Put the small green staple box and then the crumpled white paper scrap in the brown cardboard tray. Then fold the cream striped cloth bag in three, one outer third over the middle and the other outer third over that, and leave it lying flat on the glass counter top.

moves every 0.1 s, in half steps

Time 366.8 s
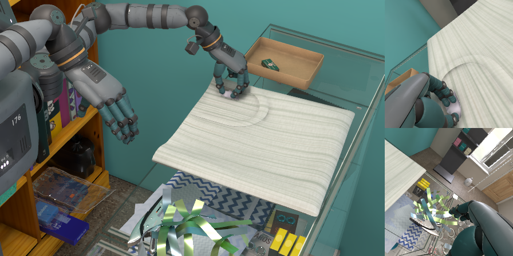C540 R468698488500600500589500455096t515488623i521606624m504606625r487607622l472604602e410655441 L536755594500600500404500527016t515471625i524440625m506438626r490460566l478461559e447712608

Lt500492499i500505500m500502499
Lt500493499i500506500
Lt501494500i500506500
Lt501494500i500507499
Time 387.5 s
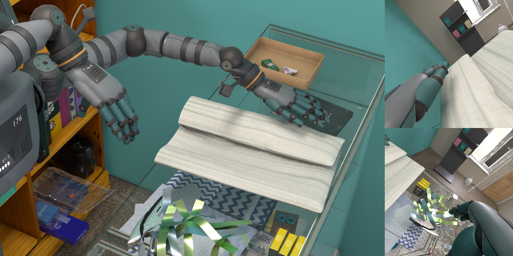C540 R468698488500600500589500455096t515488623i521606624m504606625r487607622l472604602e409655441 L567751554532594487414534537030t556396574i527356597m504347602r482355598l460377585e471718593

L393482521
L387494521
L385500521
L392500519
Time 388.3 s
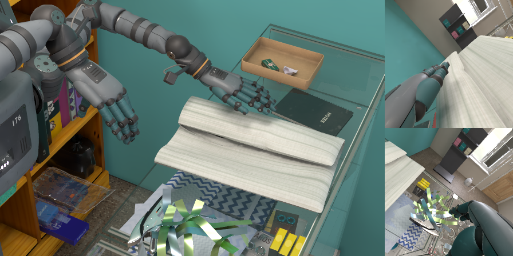C540 R468698488500600500589500455096t515488623i521606624m504606625r487607622l472604602e410656441 L537750560532594487414534537030t556396574i527356597m505347602r482355598l460377585e444709609

L490500501
L450500508
L416506515e427482514
L432528516e444490508
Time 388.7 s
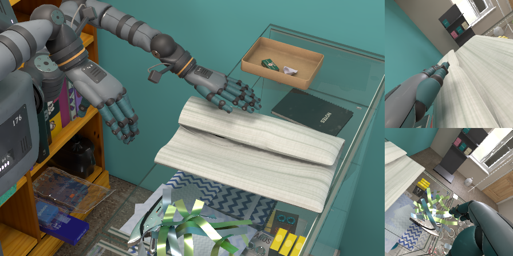C540 R468698488500600500589500455096t515488623i521606624m504606625r487607622l472604602e409655441 L528751562532594487414534537030t556396574i527356597m505347602r482355598l460377585e434706611

L466550513e478500503
L495554523e500502500
L511544532
L514538535
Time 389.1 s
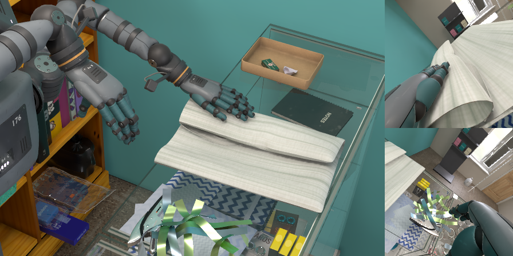C540 R468698488500600500589500455096t515488623i521606624m504606625r487607622l472604602e410656441 L526763568531594486414534537030t556396574i527356597m505347602r482355598l460377585e432706611

L509536533
L506534523
L502532512
L499520504m499501501
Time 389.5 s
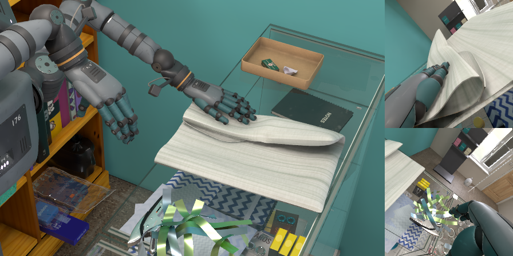C540 R468698488500600500589500455096t515488623i521606624m504606625r487607622l472604602e409656441 L528769573532594486414535537031t556396574i527356597m505345600r482354596l460377585e435706611

L498506501
L497478497m499502503
L496452495m499503504r501502502
L503432484499494503500m499502503r500501501
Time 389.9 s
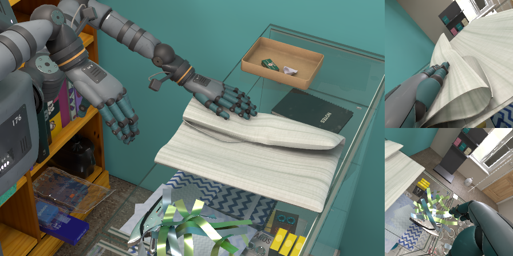C540 R468698488500600500589500455096t515488623i521606624m504606625r487607622l472604602e410656441 L528765573532594487414534537030t556396574i527356597m504347602r482355598l460377585e434705611

L511422471499486504500m499501501e508494497
L522430457499476504500m500499499r500499499e527516498
L531442448497468505500e553528493
L538444443497462505500e577532485
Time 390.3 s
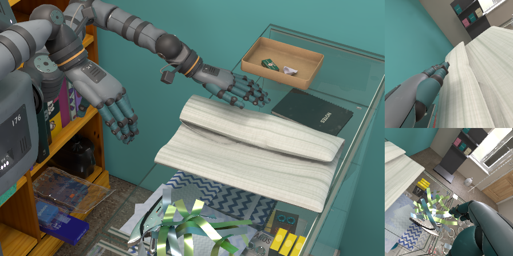C540 R468698488500600500589500455096t515488623i521606624m504606625r487607622l472604602e409656441 L533750565530595491407531522030t556396574i527356597m504347602r482355597l460377585e439707610

L542440436497456505500
L542436429497454505500
L541438427498454507500
L539442434498456507500
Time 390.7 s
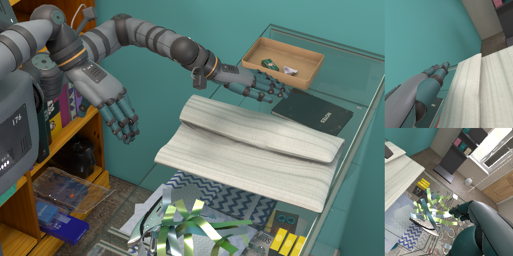C540 R468698488500600500589500455096t515488623i521606624m504606625r487607622l472604602e410655441 L544735548527596499405526484030t556396574i527356597m504346602r483355597l460377585e465714599

L529454446498464507500
L517468463499476504500e558492439
L505484484e526492470
L497496497e508498491
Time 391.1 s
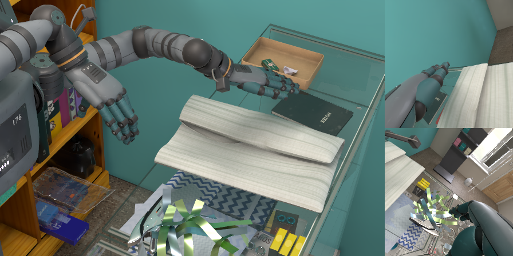C540 R468698488500600500589500455096t515488623i521606624m504606625r487607622l472604602e409655441 L548729541524597502408523470030t556396574i527356597m504346602r483355597l460377585e478713586

Le503502497
hold
hold
hold
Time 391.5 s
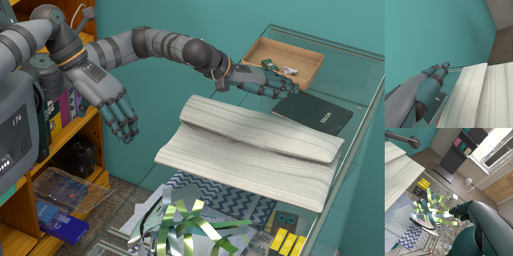C540 R468698488500600500589500455096t515488623i521606624m504606625r487607622l472604602e409655441 L548729542524597502407523470030t556396574i527356597m504346602r483355597l460377585e478714585

L499500498
hold
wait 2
L497498499t507504503i500504504m500502502r500501501
Lt521527516i499513513m501510509r500516513l501504505
